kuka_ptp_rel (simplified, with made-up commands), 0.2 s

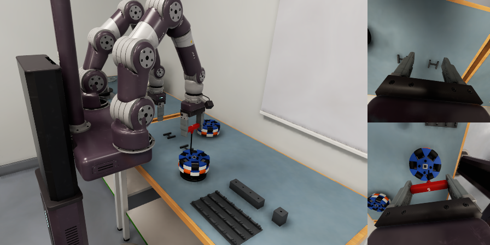R joints -16 5 29 115 -3 32 -85, 348 -114 213, 0 -3 -100, -97 -23 1, 83. L joints 0 21 16 125 0 18 0, 356 187 163, 0 0 -100, 1 100 0, 70. Torso joints 776. Base. Camera -246 -859 669, 54 73 -41, 81 -58 4

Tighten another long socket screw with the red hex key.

R: PTP_REL {A1 0.58, A2 -0.03, A3 1.26, A4 1.12, A5 -0.19, A6 -2.36, A7 -0.36}
R: GRIP(73.5)
